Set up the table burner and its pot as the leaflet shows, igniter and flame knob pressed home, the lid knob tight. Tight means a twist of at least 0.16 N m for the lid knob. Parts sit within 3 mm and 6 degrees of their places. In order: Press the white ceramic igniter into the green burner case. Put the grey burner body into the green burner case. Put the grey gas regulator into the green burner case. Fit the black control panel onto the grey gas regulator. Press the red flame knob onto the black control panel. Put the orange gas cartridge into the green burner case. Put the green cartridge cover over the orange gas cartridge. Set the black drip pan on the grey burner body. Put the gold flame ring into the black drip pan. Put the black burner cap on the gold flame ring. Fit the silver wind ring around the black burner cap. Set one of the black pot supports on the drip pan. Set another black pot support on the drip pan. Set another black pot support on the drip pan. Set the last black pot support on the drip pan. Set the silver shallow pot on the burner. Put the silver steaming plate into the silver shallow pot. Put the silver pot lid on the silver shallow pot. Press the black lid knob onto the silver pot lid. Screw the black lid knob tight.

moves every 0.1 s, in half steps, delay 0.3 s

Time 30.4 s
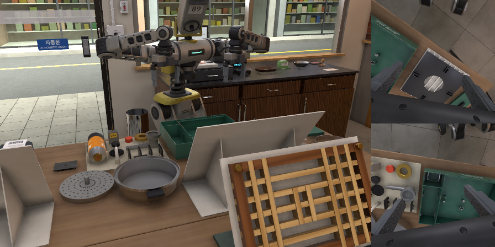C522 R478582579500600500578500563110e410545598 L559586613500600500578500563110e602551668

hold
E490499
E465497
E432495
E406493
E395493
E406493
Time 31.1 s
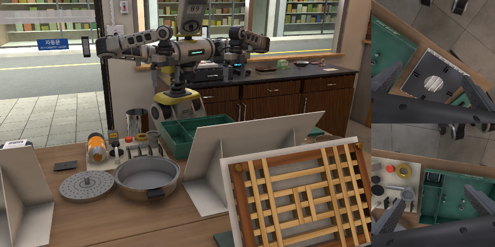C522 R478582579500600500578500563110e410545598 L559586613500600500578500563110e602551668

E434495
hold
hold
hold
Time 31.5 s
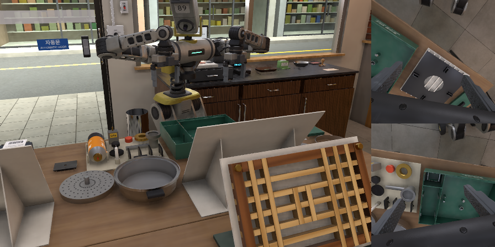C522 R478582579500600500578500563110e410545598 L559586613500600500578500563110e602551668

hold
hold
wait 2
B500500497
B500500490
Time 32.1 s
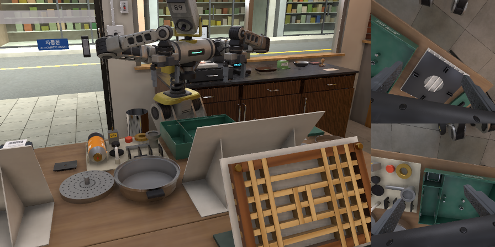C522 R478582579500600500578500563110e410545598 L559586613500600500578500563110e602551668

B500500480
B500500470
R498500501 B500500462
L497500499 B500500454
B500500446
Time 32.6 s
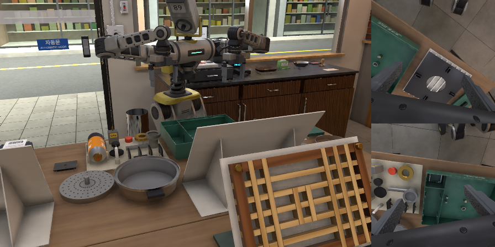C522 R474582579500600500580500561110e407545600 L556586611500600500580500561110e601551664

B500500439
R498500501 B500500434
B500500429
B500500424
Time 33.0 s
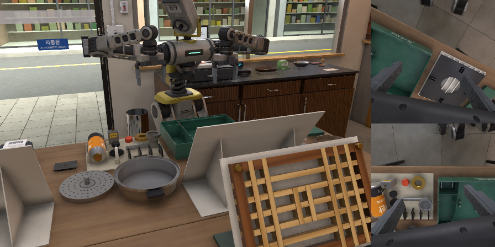C522 R459582584500600500587500549110e395545614 L544586604500600500587500549110e596551650

B500500421
B500500420
B500500420
B500500421
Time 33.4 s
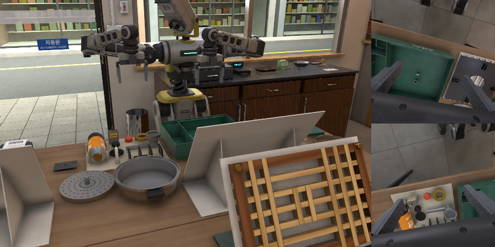C522 R439582593500600500595500532110e380546638 L527586597500600500595500532110e584551630

B500500422
B500500424
B500500428
B500500434
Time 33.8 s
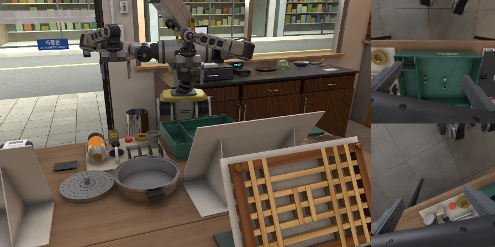C522 R416582610500600500600500508110e370546668 L502586593500600500600500508110e566551611

B500500440
B500500447
B500500454
B500500462
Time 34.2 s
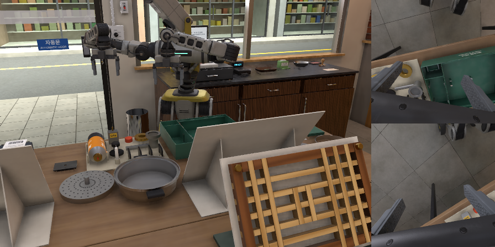C522 R399582631500600500599500485110e368546696 L480586594500600500599500485110e546551598

R501500498 B500500471
B500500480
L502500498 B500500489
R500500498 B504500497
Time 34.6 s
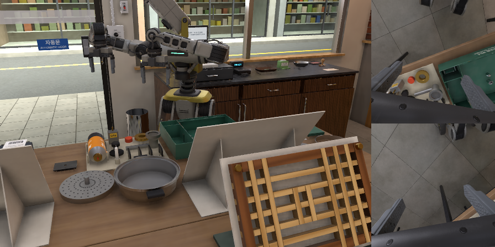C522 R390582648500600500595500469110e370546715 L463586599500600500595500469110e532551592

B515500500
B530500501
B543500500
B552500500
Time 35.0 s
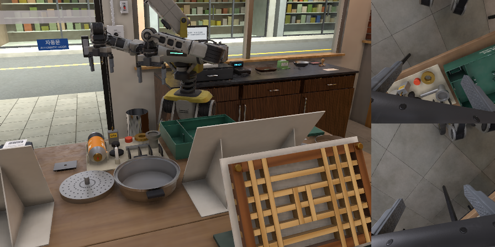C522 R389582652500600500594500465110e371545719 L460586600500600500594500465110e528551590

B556500500
B555500501
B548500501
B536500500
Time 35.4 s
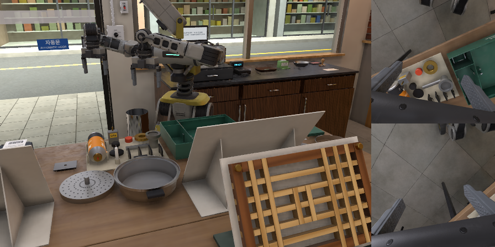C522 R383582636500600500594500465110e365545703 L454586583500600500594500465110e523551574

B522500500
B508500501
B500500508
B498500520
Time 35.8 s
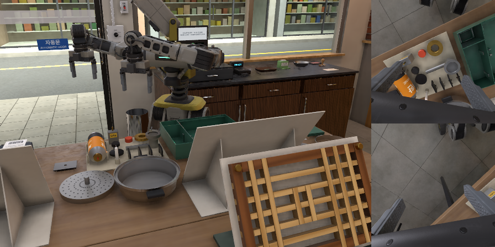C522 R376583616500600500594500466110e357545683 L447586564500600500594500466110e515551554

B499500534
R501500496 B500500546
L502500499 B500500555
B501500563
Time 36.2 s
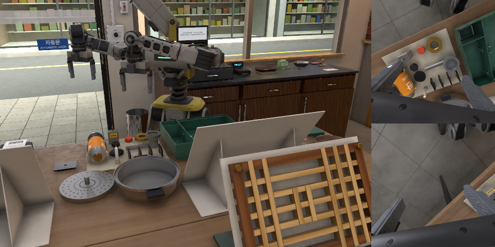C522 R375582612500600500594500467110e356545678 L447586561500600500594500467110e518551553

B501500569
R501500498 B500500574
L502500501 B500500576
L502500501 B500500575
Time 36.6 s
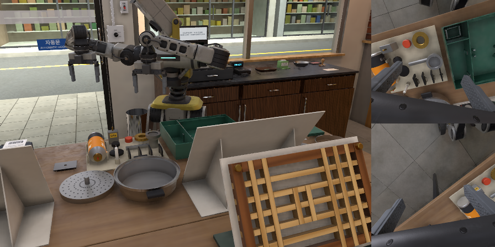C522 R383582596500600500598500481110e354544657 L462586557500600500598500481110e534551560

B500500571
B500500567
B500500560
B500500551
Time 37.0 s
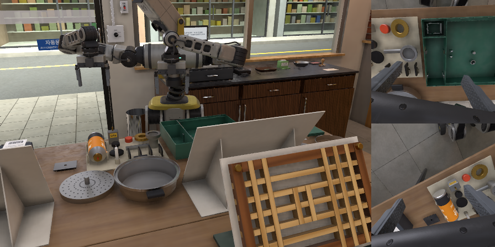C522 R402582573500600500600500507110e357544627 L488586555500600500600500507110e554551574

B500500540
R499500501 B500500528
L497500500 B500500516
R496502501
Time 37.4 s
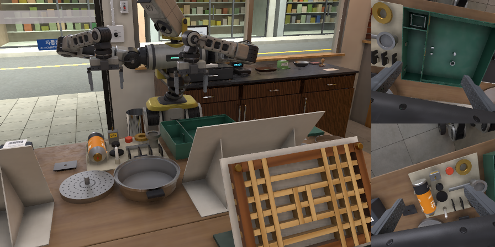C522 R418582559500600500597500525110e365544604 L506586557500600500597500525110e568551589

hold
R500500500
hold
hold
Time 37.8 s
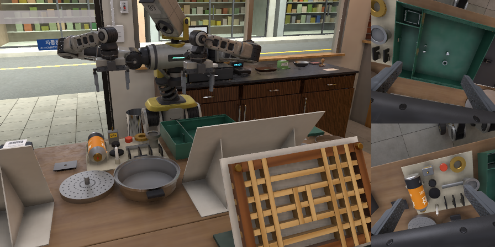C522 R424582555500600500595500531110e368545598 L512586558500600500595500531110e572551594

hold
E502501
E515503
E542507
E575513
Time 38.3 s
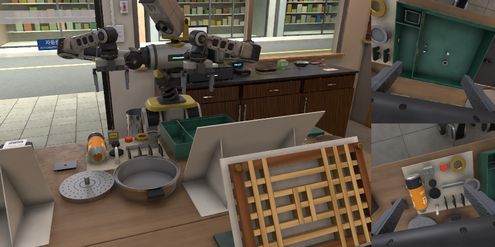C522 R423582556500600500595500530110e367545598 L511586558500600500595500531110e571551593

E607518
E629522
E639524
E634523
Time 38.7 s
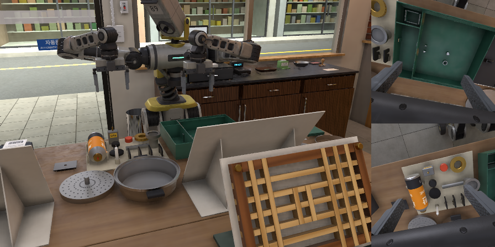C522 R423582556500600500595500531110e367545598 L511586558500600500595500531110e571551593

E615520
E584515
hold
hold
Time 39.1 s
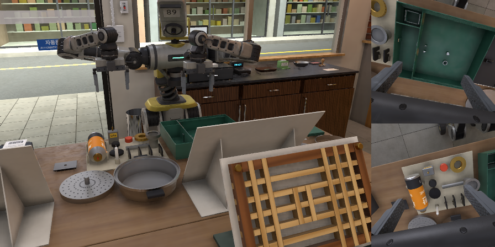C522 R423582556500600500595500531110e367545598 L512586558500600500595500531110e571551593

hold
hold
hold
hold
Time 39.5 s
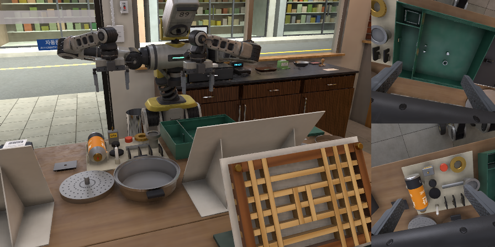C522 R423582556500600500595500531110e367545598 L512586558500600500595500531110e572551593

hold
L506500487496500499460e503486503
L513498473490500497460e506474508
L519498454485500495460
L523498440481500494460
L527498429477500493462
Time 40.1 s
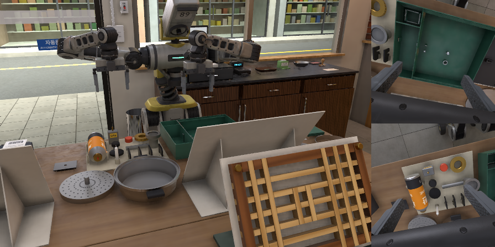C522 R423582556500600500595500531110e367544598 L512586557500600499595500530108e572550594

L529496423475500492500
L530496419473500491500e496490499
L531494417473500491500
L532492420473500491500
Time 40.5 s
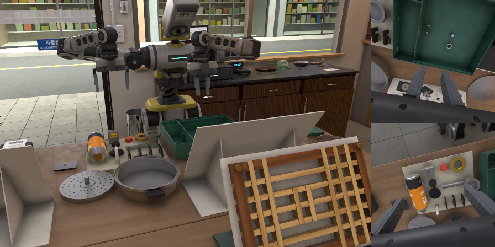C522 R423582556500600500595500531110e368545598 L517586545505599485595500530030e572547594

L531494422473502493500
L533494422473502493500
L534496421473500491500
L532494420471500491500
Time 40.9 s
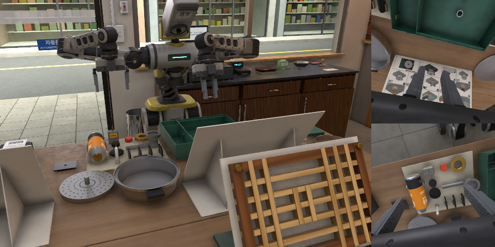C522 R423582556500600500595500531110e367544598 L524585527511594467595500531030e570546594

L529492421471500491500
L529492423473500491500
L528492425473500491500
L529492423473500493500
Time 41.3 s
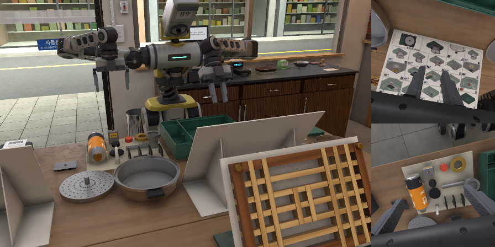C522 R423582556500600500595500531110e367544598 L531583510516584449595500530030e568548593

L531492424473500493500
L528492433477502493500
L522492444481502494500
L517494459485500495500
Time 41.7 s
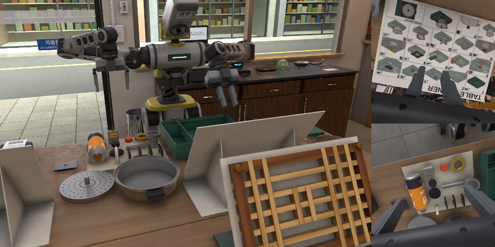C522 R423582556500600500595500531110e367544598 L537582496521573435595499530030e564550590

L510500476490500497500
L506502489
L501500496497500501500
hold
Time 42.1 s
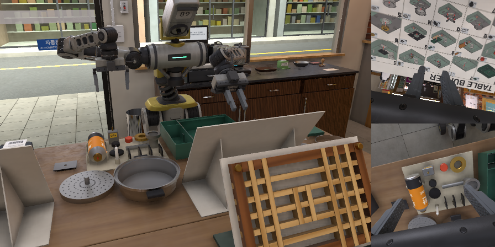C522 R423582556500600500595500531110e367544598 L543580481524561424596499530030e559553589

hold
L499514504506500502500
L497530510511500504500
L493548515517500505500
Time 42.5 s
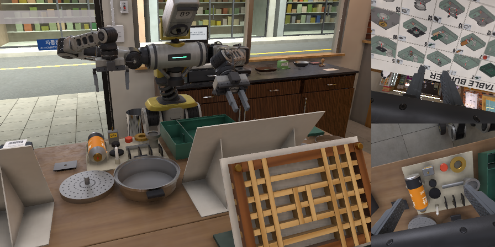C522 R423582556500600500595500531110e367544598 L543580480524559423596500530030e558553588

L491560516523500507500
L491564516525500506500
L493556517523500505500
L494542513517500505500
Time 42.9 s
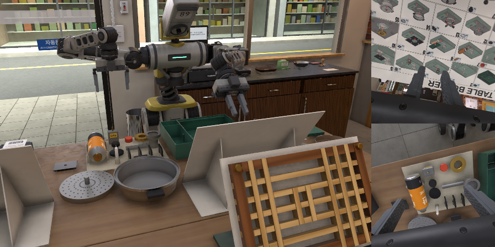C522 R423582556500600500595500531110e367544598 L543584481523564426596500530030e558555588

L498526508511498504500
L499514504
hold
hold
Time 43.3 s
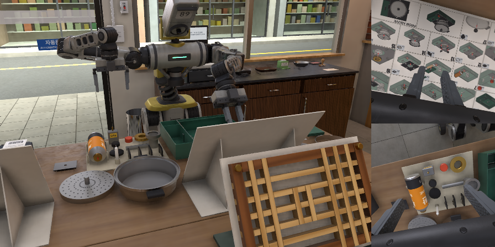C522 R423582556500600500595500531110e367544598 L541598485519577439596500529030e552559587

hold
L499512504504500501500
L499524510508500502500
L497540516513500504500
L494550519517502507500
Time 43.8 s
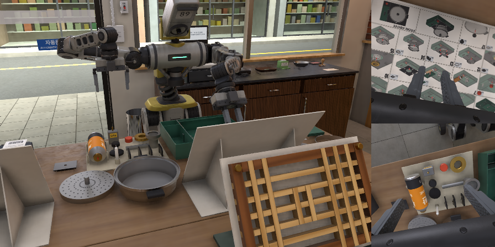C522 R423582556500600500595500531110e367544598 L541599485519579441595500530030e551560587

L491552520517502507500
L494546519515500505500
L493534515511500504500
L495522509508500502500
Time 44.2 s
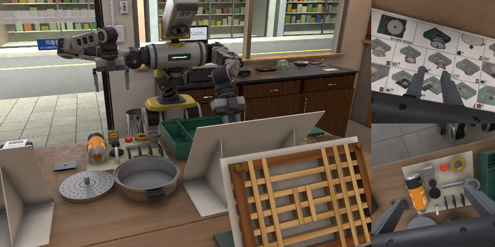C522 R423582556500600500595500531110e367544598 L540607488516584449595500530030e549563586

L496510505
hold
L502500501
hold
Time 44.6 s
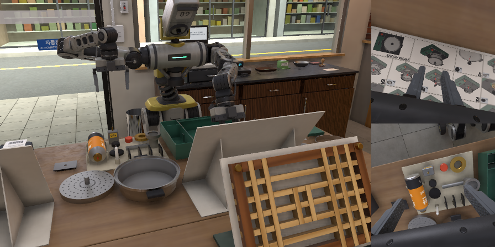C522 R423582556500600500595500531110e367544598 L539615491513589456596500529030e546565586

L502498501500500500510
L501496509502500501500e522492503
L503492524504500501500
L503486543508500502500
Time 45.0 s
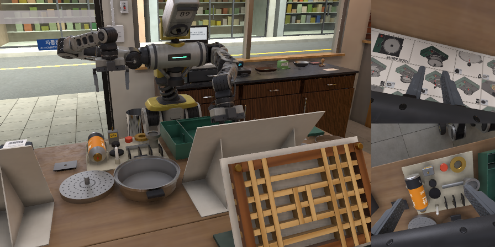C522 R423582556500600500595500531110e367544598 L539616492513589457596500530030e546565586

L504482558511500504500
L504480566513500504500
L505482569515500505500
L508484568515500505500
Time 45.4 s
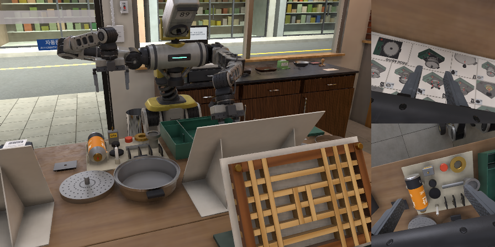C522 R423582556500600500595500531110e367545598 L539614495513590458596500530040e556564587

L512486567515500505500
L516488568513500504500e553492525
L520488569513500504500
L526492569511500504500
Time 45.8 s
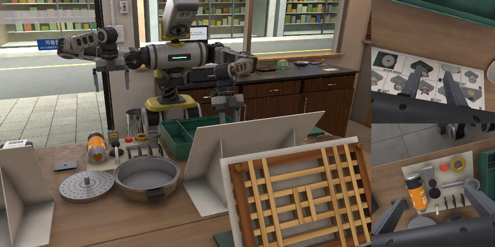C522 R423582556500600500595500531110e367545598 L540610512510594468596500530040e570563592

L531496567511500504500
L539500567511500504500
L546500567510500503500
L546502565510500503500e552498548
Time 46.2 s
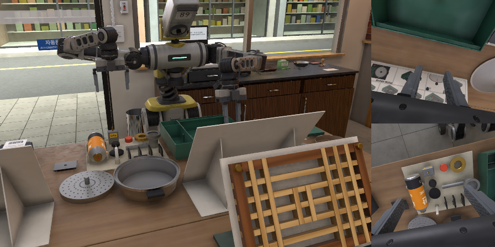C522 R423582556500600500595500531110e367545598 L545608527507597477596500529040e582562598

L543502564510500503500
L539502563510500503500
L538504565510500503500
L540504565510500503500
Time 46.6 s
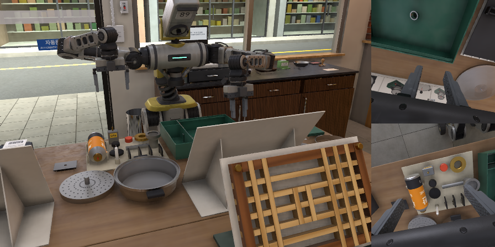C522 R423582556500600500595500531110e367544598 L554608541505599484596500530040e593562608

L540504565511500504500
L541502563512500502500
L541502563510500501500
L537502554508500502500
